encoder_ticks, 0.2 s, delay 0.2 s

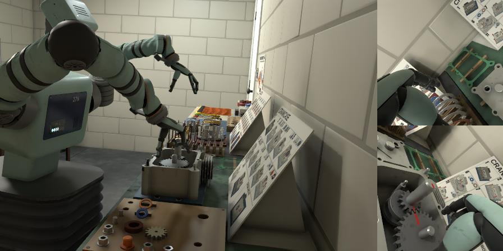R joints 122 46 -99 120 78 -56 91, 452 37 983, 7 2 -100, 76 65 7, 58, tips 13 -9 104, 13 88 104, 5 37 63. L joints 89 136 -57 128 130 -80 54, 353 424 1132, 0 0 -100, -99 -16 0, 81, tips 13 10 103, 18 -89 104, 3 -90 105. Torso joints 199. Camera 741 -872 1241, -26 95 -18, 96 28 6
3435,2577,927,3412,2931,1412,3079,58,13,-9,104,13,88,104,5,37,63,3059,3597,1404,3504,3529,1143,2658,81,13,10,103,18,-89,104,3,-90,105,199

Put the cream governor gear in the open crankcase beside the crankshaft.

3408,2713,908,3455,2945,1454,2971,33,13,9,97,12,72,100,5,37,63,3059,3597,1406,3505,3529,1142,2659,81,13,10,103,18,-89,104,3,-90,105,199
